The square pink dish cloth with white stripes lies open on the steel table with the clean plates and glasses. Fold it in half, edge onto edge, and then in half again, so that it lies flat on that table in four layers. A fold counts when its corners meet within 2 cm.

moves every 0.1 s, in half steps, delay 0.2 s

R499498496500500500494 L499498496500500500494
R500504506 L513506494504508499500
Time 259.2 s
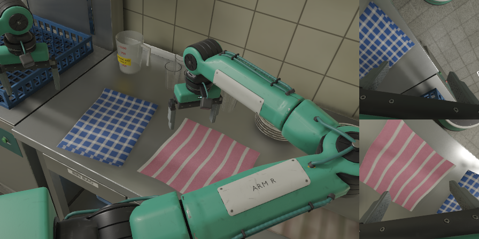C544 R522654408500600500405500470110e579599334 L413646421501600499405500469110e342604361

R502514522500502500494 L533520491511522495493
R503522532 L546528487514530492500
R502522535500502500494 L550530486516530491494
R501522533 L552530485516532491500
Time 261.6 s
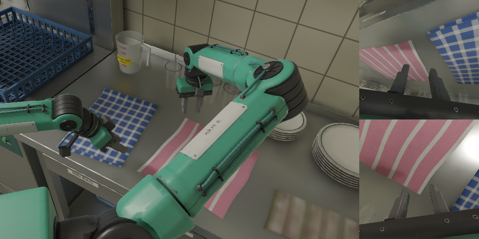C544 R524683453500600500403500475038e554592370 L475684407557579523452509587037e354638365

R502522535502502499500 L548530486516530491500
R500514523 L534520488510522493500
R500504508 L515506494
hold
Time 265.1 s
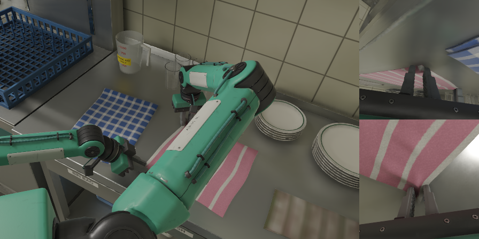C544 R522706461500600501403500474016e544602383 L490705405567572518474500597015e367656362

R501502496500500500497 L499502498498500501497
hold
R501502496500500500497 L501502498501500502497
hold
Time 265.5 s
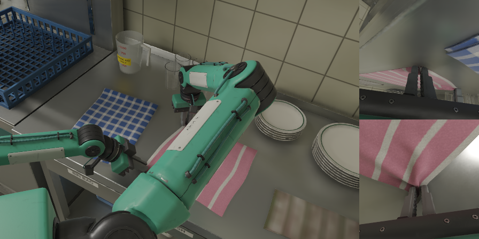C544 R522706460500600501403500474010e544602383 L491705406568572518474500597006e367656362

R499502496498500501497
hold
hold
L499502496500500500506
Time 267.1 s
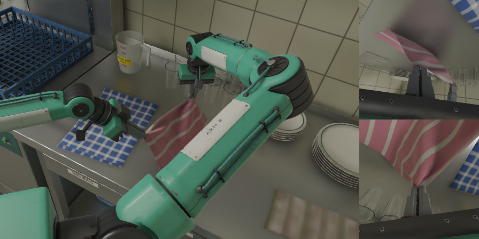C544 R525670460499599517401502485002e555588368 L488669410573567516479500598002e362640365

R506412498517512501500 L487412514502504491500
R505412496517512501500e510476468 L487414514502504491500
R508412498517512501500e508476469 L489414512502506493500
R508410500517512501500e506480471 L489412512502506493500
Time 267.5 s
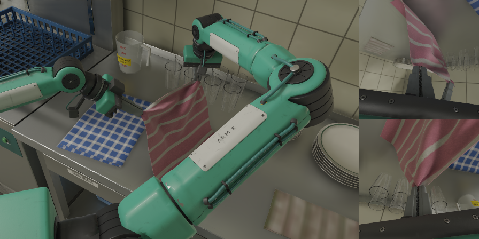C544 R527651460499595530400501494002e560583358 L485651414577562514482501598002e360634366

R508418498517510501500e506484476 L491418511502504491500
R501448498511506501500 L493450506
R499482498 L496484499
hold
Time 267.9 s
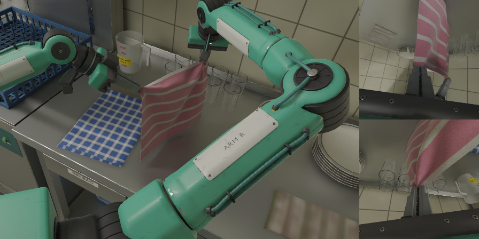C544 R529633460501591542400500502002e562579351 L483633417581557511486500599002e361628366

hold
L499498496500502500500
hold
hold
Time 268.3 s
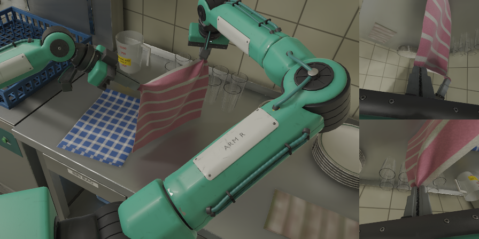C544 R529633461501591542400500502002e562578350 L483633417581557511487500599002e361628366

hold
hold
hold
hold
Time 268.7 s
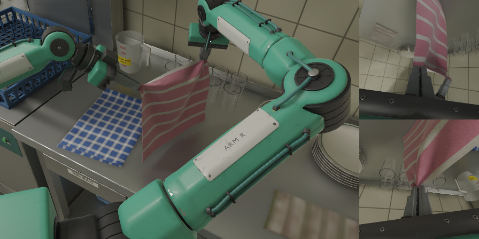C544 R529633461501591542400500502002e562578350 L483633417581557511487500599002e361628366

hold
hold
hold
hold
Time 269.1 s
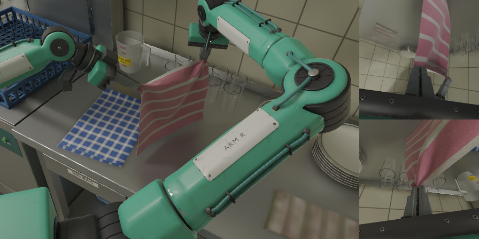C544 R529633461501591542400500502002e562578350 L483633417581557511487500599002e361628366

hold
hold
hold
hold
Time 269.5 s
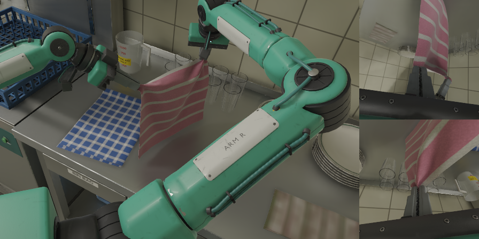C544 R529633461501591542400500502002e562578350 L483633417581557511487500599002e361628366

hold
hold
hold
hold
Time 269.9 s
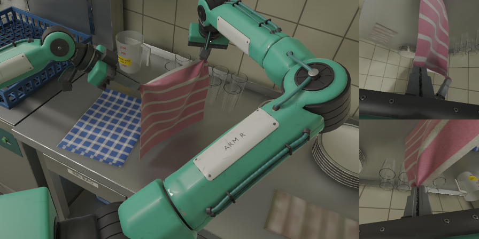C544 R529633461501591542400500502002e562578350 L483633417581557511487500599002e361628366

hold
hold
hold
hold
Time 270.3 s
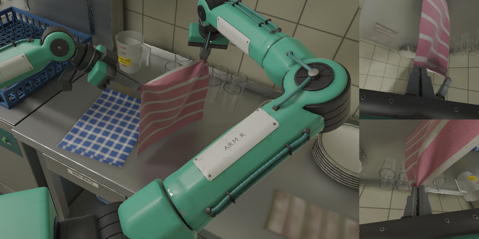C544 R529633461501591542400500502002e562578350 L483633417581557511487500599002e361628366

hold
hold
hold
hold
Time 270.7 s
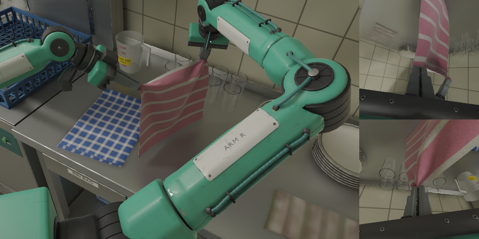C544 R529633461501591542400500502002e562578350 L483633417581557511487500599002e361628366

hold
hold
hold
hold
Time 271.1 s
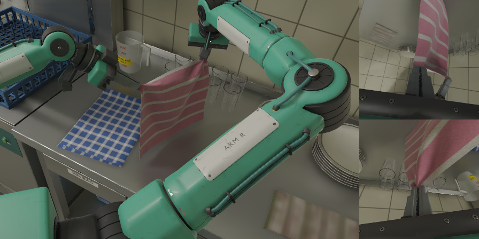C544 R529633461501591542400500502002e562578350 L483633417581557511487500599002e361628366

R510520483 L510520485
R523542471 L523544471
R531552464 L533554462
R534554459498500501500 L535556461
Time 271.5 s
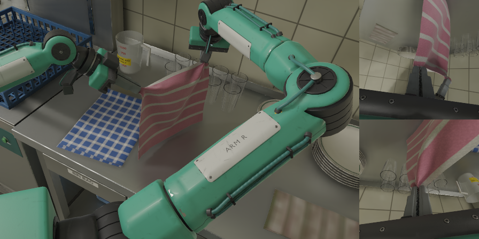C544 R530636459501591542400500502002e563579349 L485636415581557511487500599002e361629366

R534554459496500499500 L534554459501500498500
R534556457496500499500e530546475 L534556457e514528498
R534556457496500499500 L534558457e516524498
R534554457496500499500 L536556457e520526496
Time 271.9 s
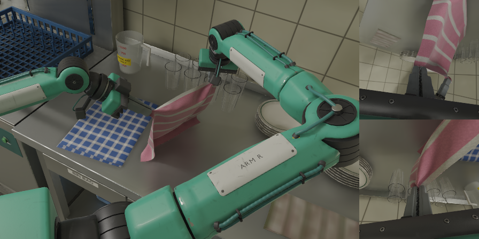C544 R538649451501591540400500502002e572590343 L493649407582556511486500599002e363636366

R536556457496500499500 L537556456499500498500e524532495
R536556457496500499500 L538556458e523534493
R536556457494500500500 L536556459501500498500e526528495
R532554460494500500500 L530556460
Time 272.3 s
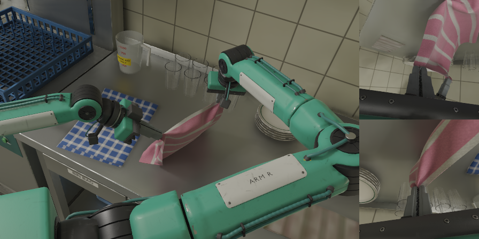C544 R547662442500593538400500502002e578599335 L502662398582556511486500599002e367641365

R520552474494500500500 L520552474500500500500
R505550488491500498500 L505552488499500502500
R486548510487500499500 L486548510500500506500
R472542525485500500500 L472542527499500511500
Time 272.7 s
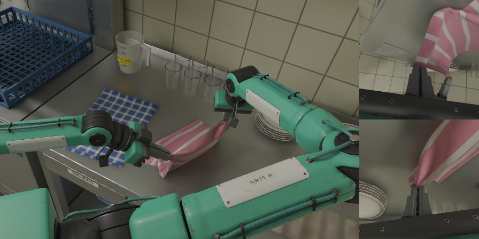C544 R553674435501594533400500502002e579597331 L508674392583555511486500599002e371647364

R474536524487500499500 L471534529498500509500
R481528520490502501500e490700538 L475528522498500507500
R482522516492502500500e472680539 L478524517500500506500
R471528521489500499500e455636554 L473528522500500508500
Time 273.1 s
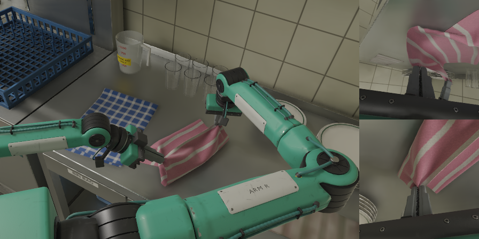C544 R548684441500597523400500502002e580621340 L503684397579560511486500599002e370651363

R465536529487500498500 L465536531498500509500
R468526526491500498500 L472528525500500506500
R484508511 L488510508
L498498494501500502500
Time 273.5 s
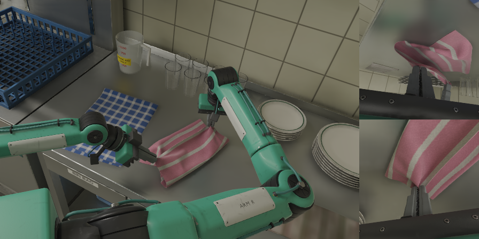C544 R542691446500599514400500502002e572651349 L497691403575565510487500599002e369653363

hold
R499498498
L498498501
R498498499
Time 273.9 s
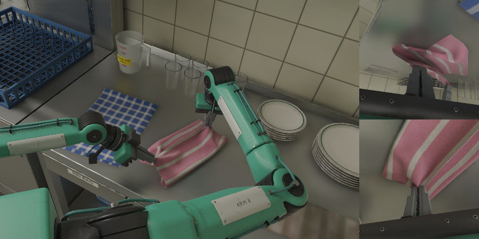C544 R542691447500599514400500502002e570653352 L496691403575566510487500599002e368653363

R499496496
hold
hold
hold
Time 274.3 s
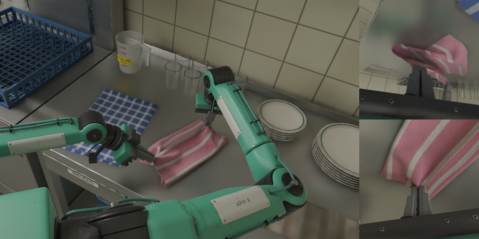C544 R542691447500599514400500503002e570653352 L496691404575566510487500599002e368653363

R498458501508500500500 L498458499501500498500e497478505
R496416501516500499500 L496418501500500494500e490462509
R494398500518500499500 L494402500500500494500
R492404502518500499500 L494404500502500493500
R493404506519500501500 L493402504502500493500
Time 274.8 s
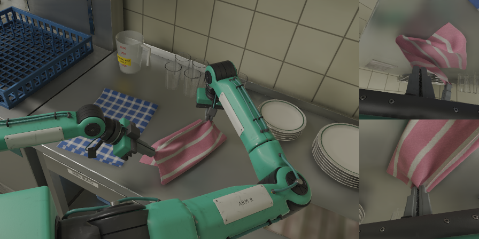C544 R541683448501598520400500503002e572650351 L496683404576564510486500599002e367648364

R493406506519500501500 L493406504500500494500e495464505
R491408507516500499500 L491408505500500494500e495460505
R488408508515500500500 L488410508500500494500e497462505
R484414511512500499500 L484414511
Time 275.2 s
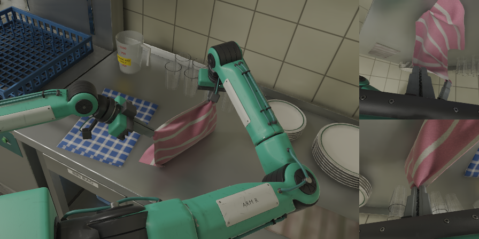C544 R540662449501594534400500502002e573644350 L495662405579560511486500599002e365640365

R482418516510500499500 L483418515501500498500
R477428521508500500500 L480426518
R472442525508500500500 L474442524
R464460533 L465462531499500498500
